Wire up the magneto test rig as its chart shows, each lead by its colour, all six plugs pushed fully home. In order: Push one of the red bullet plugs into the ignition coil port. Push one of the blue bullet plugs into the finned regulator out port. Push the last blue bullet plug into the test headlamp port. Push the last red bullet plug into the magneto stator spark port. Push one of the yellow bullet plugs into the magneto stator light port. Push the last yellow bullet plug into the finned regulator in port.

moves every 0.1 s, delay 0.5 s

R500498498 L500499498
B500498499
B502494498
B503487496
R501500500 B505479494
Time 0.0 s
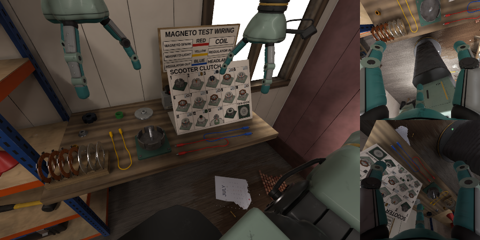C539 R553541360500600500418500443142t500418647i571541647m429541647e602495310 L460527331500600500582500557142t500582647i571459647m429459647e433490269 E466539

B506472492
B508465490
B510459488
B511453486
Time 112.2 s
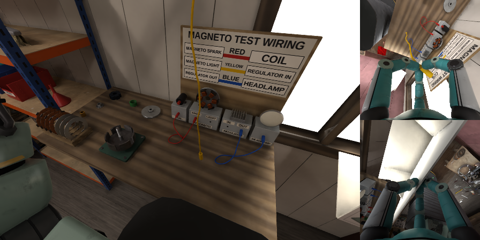C541 R658543268500600500460500408000t500489646i504502646m495502645e636512207 L515496335506599516440491579008t500513632i509495630m490492632e453474307 E523542

L508522494
L499528499e497518524
L492534504
L485542508499500500500
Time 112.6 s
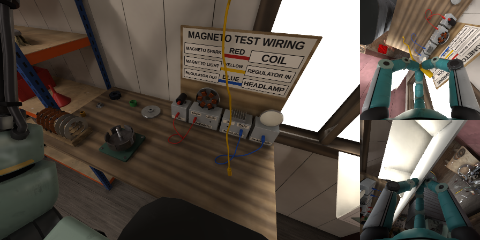C541 R658543268500600500460500408000t500489646i504502646m495502645e636512207 L526501329506599516440491579008t500513632i509495630m490492632e459475309 E523542

L480549510
L478554511
L476557511499500500500
L476557512498500500500
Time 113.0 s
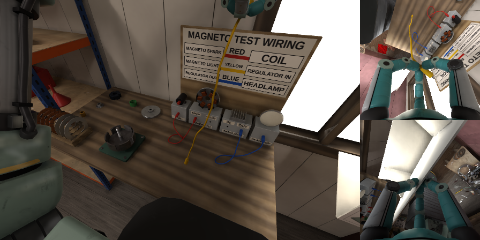C541 R658543268500600500460500408000t500489646i504502646m495502645e636512207 L527509329506599516440491579008t500513632i509495630m490492632e458480315 E523542

L476558513
L475557513498500501500
L475557513
L475557513499500501500
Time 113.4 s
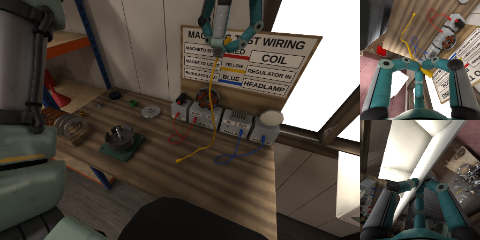C541 R658543268500600500460500408000t500489646i504502646m495502645e636512207 L521526332506599515440492580008t500513632i509495630m490492632e450491326 E523542

L476557513499500501500t500496498i500500501m503505497
L479557514498500500500
L484558514498500500500i499500500
L493559515498500500500t500497498m502505497
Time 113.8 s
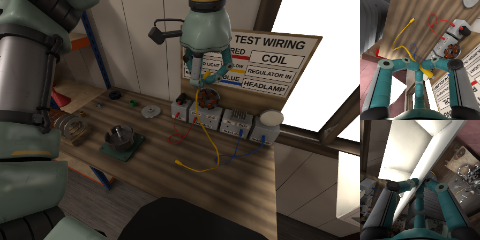C541 R658543268500600500460500408000t500489646i504502646m495502645e636512207 L514545336506599513440493580008t500513632i509495630m490492632e442503334 E523542

L501559515t500497499i500499500m502504498
L510558516499500501500
L517558515499500501500
L523556516
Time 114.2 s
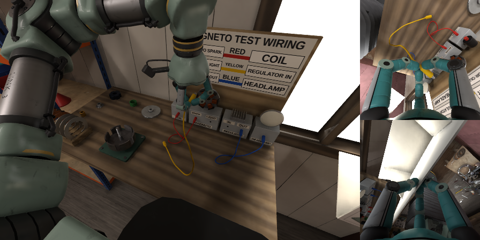C541 R658543268500600500460500408000t500489646i504502646m495502645e636512207 L507564341505599512440494580008t500513633i509495631m490492633e434516340 E523542

L526554516499500500500
L529552518499500500500
L530551520499500500500i500501500m503504497
L530549525499500500500t500497498
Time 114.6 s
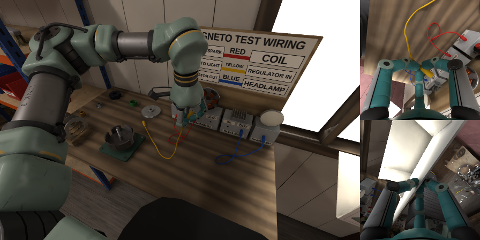C541 R658543268500600500460500408000t500489646i504502646m495502645e636512207 L510586347504599510440495580008t500512633i509494631m490492633e436528344 E523542

L528545529i499501500m504505497
L523536533i498501499
L519527534500500500500
L514516530
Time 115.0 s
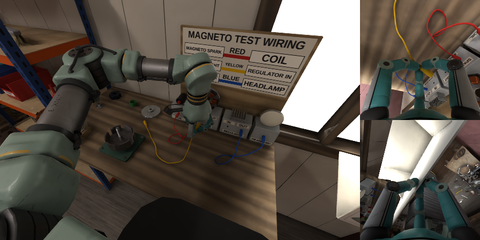C541 R658543268500600500460500408000t500489646i504502646m495502645e636512207 L518601352503600508440496580008t500512633i509494631m490492633e446539348 E523542

L510508524m504505496
L505503514t500496497m505505496
L501500507
hold
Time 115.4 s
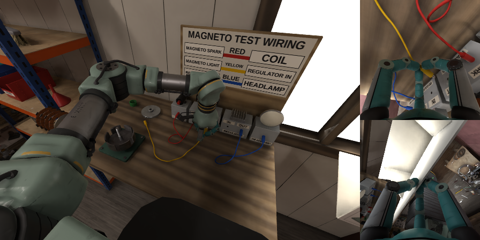C541 R658543268500600500460500408000t500489646i504502646m495502645e636512207 L527614362503600507440496580007t500512633i508495631m490492633e455548349 E523542

hold
hold
hold
L499498499
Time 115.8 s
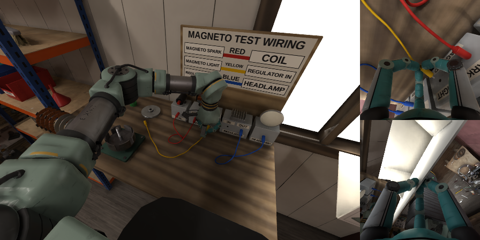C541 R658543268500600500460500408000t500489646i504502646m495502645e636512207 L530617369503600507440496580007t500512633i509495631m490492633e459549348 E523542

L500497499
hold
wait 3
L500499503
L501500506
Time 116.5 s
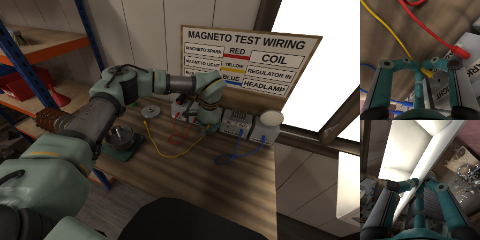C541 R658543268500600500460500408000t500489646i504502646m495502645e636512207 L530617369503600507440496580007t500512633i509495631m490492633e459549348 E523542

L501500507
L501499506
L501499505
L501497504
L501494502499500500500
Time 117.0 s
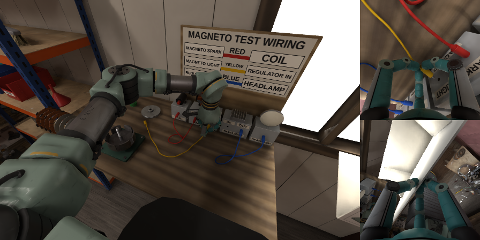C541 R658543268500600500460500408000t500489646i504502646m495502645e636512207 L531616370503600507440496580007t500512633i509495631m490492633e460549348 E523542

L501490501
L502486500498500501500
L502485500
L501487500
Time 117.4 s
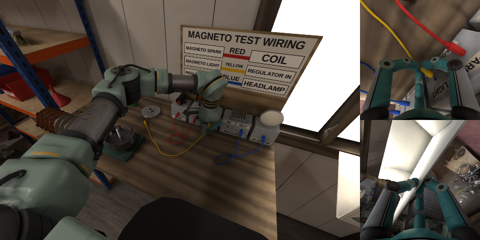C541 R658543268500600500460500408000t500489646i504502646m495502645e636512207 L531617372503600507440496580007t500512632i509495631m490491633e461549348 E523542

hold
hold
hold
hold
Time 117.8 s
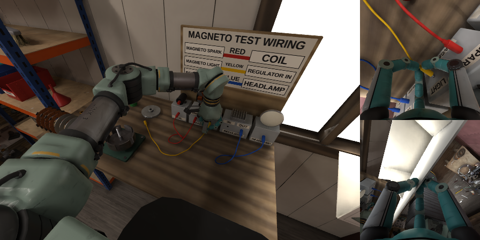C541 R658543268500600500460500408000t500489646i504502646m495502645e636512207 L532614372502600505440497580008t500513633i509494630m490491633e463547348 E523542

Lt500493495i495503498m508507493
L500497501t500489493i491506495m512510490
L500497502t500488492i490506494m513511489
L500497503i490506493m513511488
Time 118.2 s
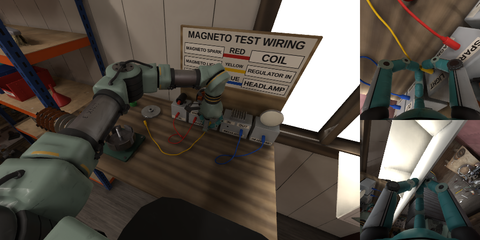C541 R658543268500600500460500408000t500489646i504502646m495502645e636512207 L532612372501600504440497580008t500513633i509494630m490491633e463546348 E523542

L501498505t500488491i490507493m513511488
L501498506501500499500t500488491i490507493
L502498507503500498500
L503498508505500497500
L503498508507500497500
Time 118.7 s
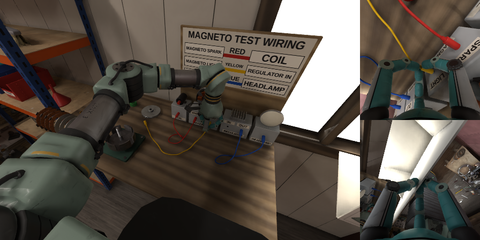C541 R658543268500600500460500408000t500489646i504502646m495502645e636512207 L532612372501600504440497580005t500512634i507495630m493492632e464546348 E523542

L503497507507500497500
L501497506507500497500
L501496507
L500496507
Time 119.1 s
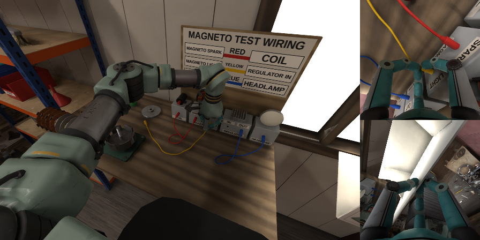C541 R658543268500600500460500408000t500489646i504502646m495502645e636512208 L533613373503600507440496580005t500512634i507495629m494491632e464547349 E523542

hold
hold
L500496504t500488491m511510489
L498496500t500492493i493505496m507508492
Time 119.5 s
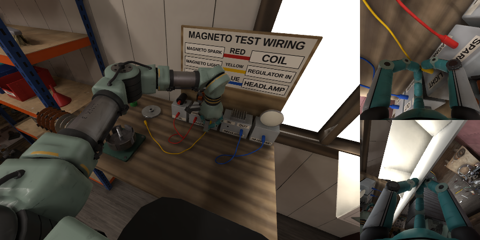C541 R658542268500600500460500408000t500489646i504502646m495502645e636512208 L533613373505599512439494579005t500512634i508494630m494491632e462547349 E523542

L497496498t500503497i504499501m495501498
L496496496t500511500i511495503m488496500
L496496495t500512500i514494503m486496500
L495496494t500510500i514493503m487496501
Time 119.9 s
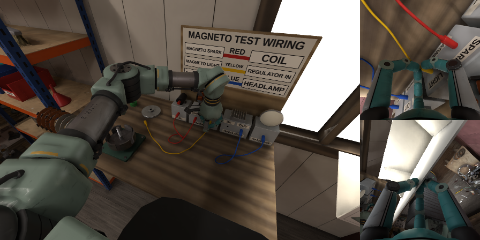C541 R658543268500600500460500408000t500489646i504502646m495502645e636512208 L533613374505599512439493579005t500511634i508494630m494491632e462547349 E523542

L493489492t500503499i511495502m493499501
L488479490i505498501m498501500
L476470489t500499500i499500500m501501500
L461467488i497501500m501501500
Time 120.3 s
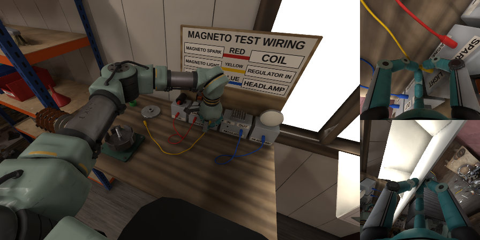C541 R658543268500600500460499408000t500489646i504502646m495502645e636512207 L532612372505599513440493579020t500520633i514491631m486489632e459547348 E523542

L446471490499496500500i497501500
L436478493498492500500t500499500i497502500m501501501
L431485497497485501500t500498499i497501498m502501499
L430488502496480501500t500498500i497502500m502501500
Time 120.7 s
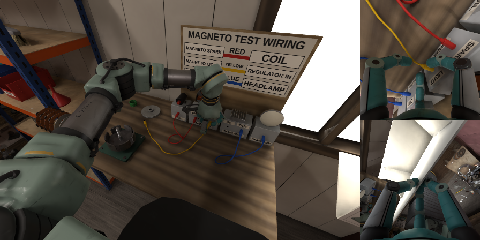C541 R658543268500600500460500408000t500489646i504502646m495502645e636512207 L529608370505599513440493579032t500523632i523487633m480488632e456544348 E523542

L430489507495476501500t500498499i496502498m504502498
L432488512495473501500t500498501i498501501m502501501
L433486518495472501500t500498499i497502499m503502499
L435485523495471501500t500499501i500500501m500500501
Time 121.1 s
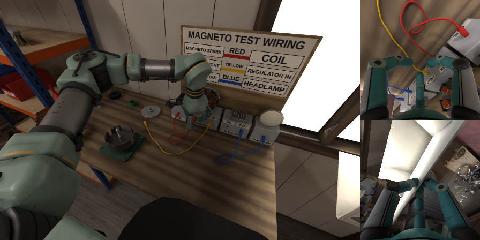C541 R658543268500600500460500408000t500489646i504502646m495502645e636512207 L511600367505599513434494575028t500522632i519489632m481489633e438539347 E523542

L437485528495471500500
L440489531495472500500
L446502530495475499500
L454517527496478499500
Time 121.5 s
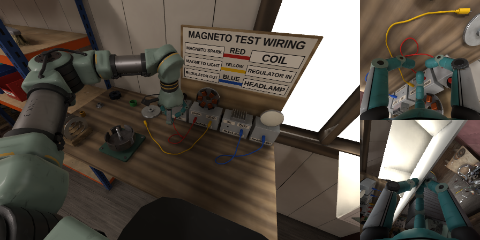C541 R658543268500600500460500408000t500489646i504502646m495502645e636512207 L486596371501600508414497550021t500519632i516491632m484491632e421538342 E523542

L468528518497484499500
L481530510499490500500
L491521503
hold
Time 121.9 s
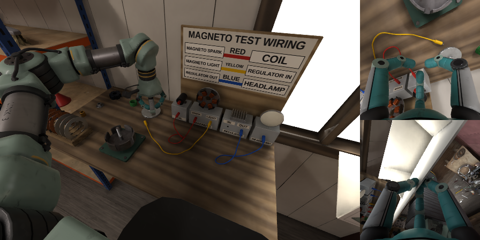C541 R658543268500600500460500408000t500489646i504502646m495502645e636512207 L469593380500600502403499525022t500519633i516490632m484490632e412537337 E523542

L499503499
hold
hold
hold
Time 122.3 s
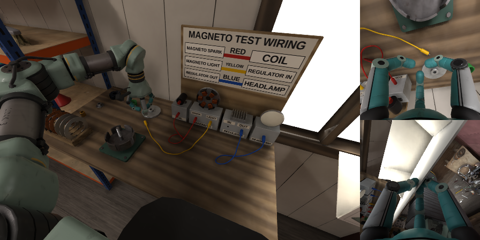C541 R658543268500600500460500408000t500489646i504502646m495502645e637512207 L461602384500600499401500511022t500519633i516490632m483490632e409543336 E523542

hold
L499508499
L500519499
L499531499
L499537499500499500500
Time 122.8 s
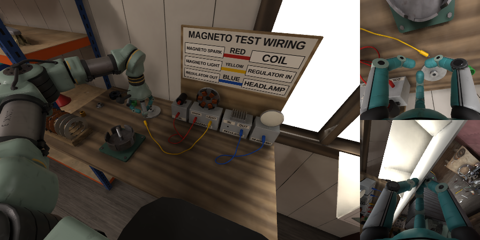C541 R658543268500600500460500408000t500489646i504502646m495502645e636512207 L461603384500600500401500510022t500519633i516490632m483490632e409543336 E523542

L499538499
L500536499
L500529499
L500522499e505509503
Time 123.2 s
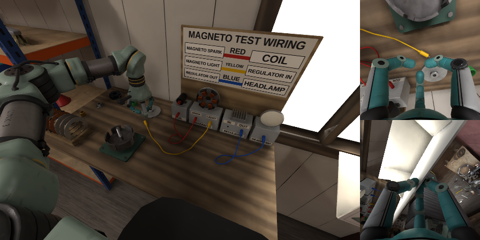C541 R658543268500600500460500408000t500489646i504502646m495502645e636512207 L461608384500600500401500510022t500519633i516490632m483490632e409546337 E523542

L499512499
hold
L499501499
hold
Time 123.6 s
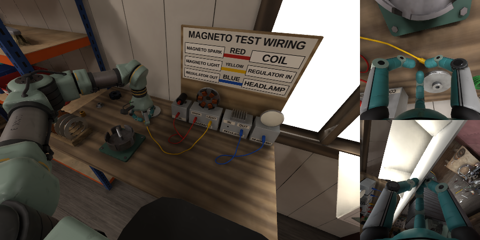C541 R658543268500600500460500408000t500489646i504502646m495502645e636512207 L461620384500600500400500510022t500519633i516490632m483490632e409552337 E523542

hold
Lt500495499i497502501m504502500
hold
Lt500495500m504502500
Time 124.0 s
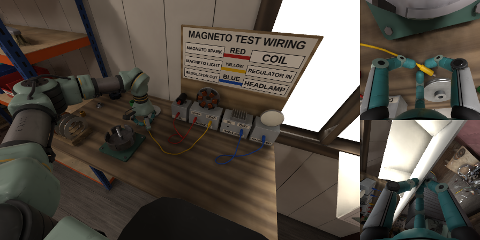C541 R658542268500600500460500408000t500489646i504502646m495502645e636512207 L461623384500600500400500510022t500519633i516491632m483490632e409553337 E523542

Lt500496500i501499501m504503500
Lt500499500m504503500
Li499501500m501501499
Lt500498498i495503498m504503497
Lt500497498i494503498m504503496
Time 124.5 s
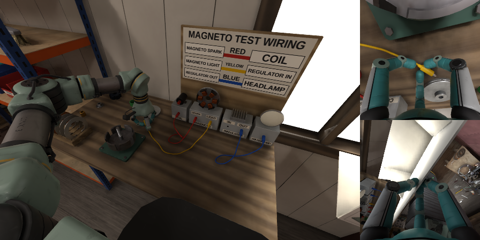C541 R658542268500600500460500408000t500489646i504502646m495502645e636512207 L462623384500600500400500510016t500515632i515492632m486492633e409553338 E523542

L498499500
L498495500
L499489500
L500483500
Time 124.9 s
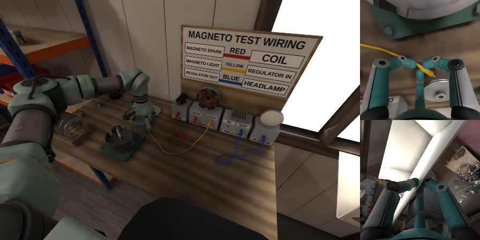C541 R658542268500600500460500408000t500489646i504502646m495502645e636512207 L462623384500600500400500510014t500514633i515492632m488493633e410553337 E523542

L503477499t500497498
L505474498
L505477498
L503484498
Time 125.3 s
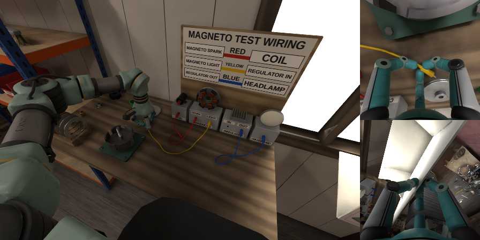C541 R658542268500600500460500408000t500489646i504502646m495502645e636512207 L461622384500600500400500510010t500514632i511494631m489493632e409552337 E523542

hold
hold
L499499499
hold
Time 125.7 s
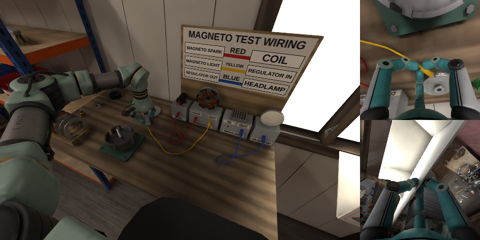C541 R658542268500600500460500408000t500489646i504502646m495502645e636512207 L463616384500600500400500510009t500513632i510494630m489492632e410549337 E523542

hold
hold
hold
L500500499
hold
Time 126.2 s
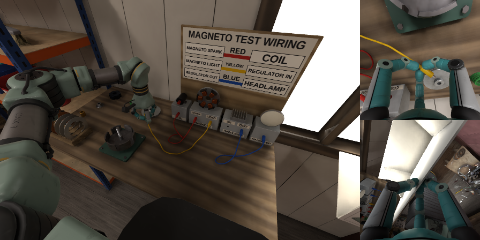C541 R658542268500600500460500408000t500489646i504502646m495502645e636512207 L463613384500600500400500510009t500513632i510494630m489492632e410548337 E523542

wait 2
L505489492500501500500
L512478484500503500500
L522466474500506500500
L529459467501508500500
L534458461501510500500
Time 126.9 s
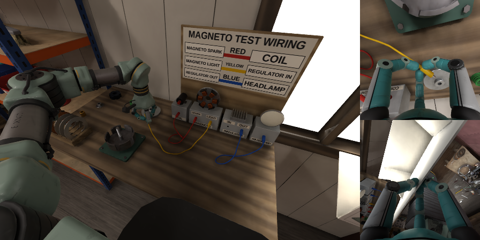C541 R658542268500600500460500408000t500489646i504502646m495502645e636512207 L464613384500600500400500510009t500513632i510494630m489492632e410548338 E523542

L538459457501512500500
L540466453500513500500
L542472450500514500500
L543480448500515500500
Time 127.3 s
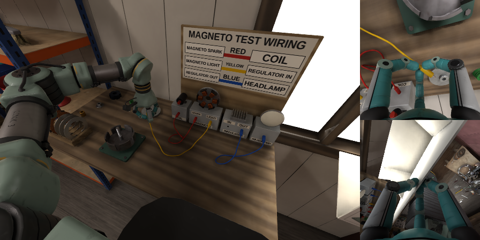C541 R658542268500600500460500408000t500489646i504502646m495502645e636512207 L471603376500600500401500516009t500513632i510494630m489492632e411544338 E523542

L544487447500515500500
L545492446500516500500t500498499m503503498
L545497446500516500500t500498500i501499501m502502499
L548500448501516500500e550495513
